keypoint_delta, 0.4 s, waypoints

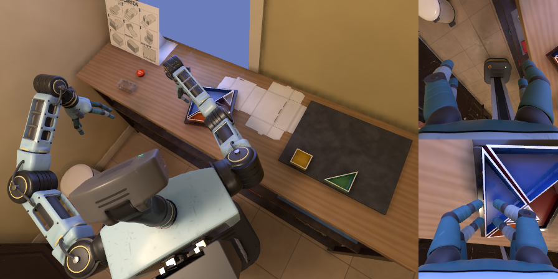R -223 892 644, 12 99 -4, 96 -12 -24, 16, tips 18 -16 131, 19 16 131, -19 16 131, -19 -16 131. L -561 694 432, 0 100 0, 88 0 47, 112, tips 19 66 131, 19 -66 131, -19 -66 131, -19 66 131. Base. Camera 963, -13 90 42, 99 15 0

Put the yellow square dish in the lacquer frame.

R664485457481497509472505506t500500500i500500500m500500499r500499499 L501500500500500500500500500 B500500500
